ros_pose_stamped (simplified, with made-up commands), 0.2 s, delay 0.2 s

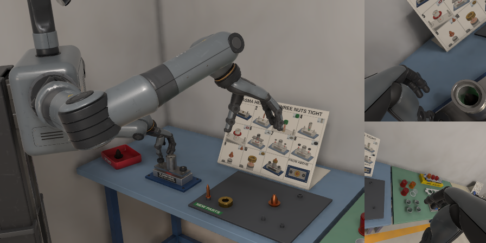R 543 -268 439, 0 0 -100, 100 0 0, 96, tips 17 -13 122, 29 106 123, 6 107 125, -18 107 121. L 388 419 73, 0 0 -100, -77 -64 0, 36, tips 14 -24 123, 26 -76 124, 6 -76 124, -13 -40 67. Camera 230 -1270 853, 13 93 -35, 98 -16 -7
right_pose: {position: {x: 0.5434, y: -0.2683, z: 0.4393}, orientation: {x: -0.707, y: -0.707, z: 0.001, w: 0.000}}
right_gripper: {position: 0.0960}
right_thumb: {thumb_x: 0.0168, thumb_y: -0.0127, thumb_z: 0.1219}
right_index: {index_x: 0.0291, index_y: 0.1060, index_z: 0.1235}
right_middle: {middle_x: 0.0056, middle_y: 0.1070, middle_z: 0.1246}
right_ring: {ring_x: -0.0180, ring_y: 0.1068, ring_z: 0.1211}
left_pose: {position: {x: 0.3879, y: 0.4192, z: 0.0731}, orientation: {x: 0.905, y: -0.424, z: -0.001, w: 0.001}}
left_gripper: {position: 0.0355}
left_thumb: {thumb_x: 0.0141, thumb_y: -0.0237, thumb_z: 0.1226}
left_index: {index_x: 0.0262, index_y: -0.0758, index_z: 0.1244}
left_middle: {middle_x: 0.0056, middle_y: -0.0756, middle_z: 0.1240}
left_ring: {ring_x: -0.0131, ring_y: -0.0400, ring_z: 0.0666}

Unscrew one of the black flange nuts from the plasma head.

right_pose: {position: {x: 0.5430, y: -0.2697, z: 0.4397}, orientation: {x: -0.707, y: -0.707, z: 0.000, w: 0.000}}
left_pose: {position: {x: 0.3721, y: 0.4028, z: 0.0731}, orientation: {x: 0.906, y: -0.424, z: -0.001, w: 0.000}}
left_gripper: {position: 0.0439}
left_thumb: {thumb_x: 0.0140, thumb_y: -0.0149, thumb_z: 0.1232}
left_index: {index_x: 0.0260, index_y: -0.0762, index_z: 0.1249}
left_middle: {middle_x: 0.0056, middle_y: -0.0756, middle_z: 0.1241}
left_ring: {ring_x: -0.0133, ring_y: -0.0401, ring_z: 0.0658}
